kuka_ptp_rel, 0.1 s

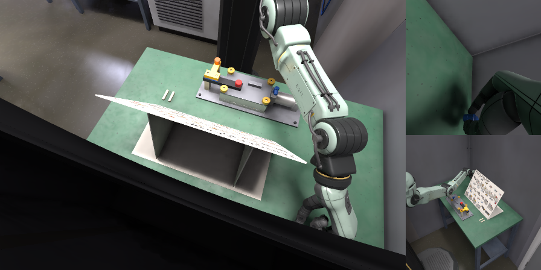R joints -28 54 41 -5 -46 -38, 850 383 860, 46 -26 -85, 54 84 3, 3, tips 20 40 148, 22 69 150, 8 54 76, -13 51 68. Torso joints 560. Base. Camera 914 135 1405, -37 -14 -92, -33 94 -1

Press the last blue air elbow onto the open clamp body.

PTP_REL {A1 -0.16, A2 -0.48, A3 1.17, A4 -0.10, A5 -0.71, A6 0.12}
GRIP(0.0)
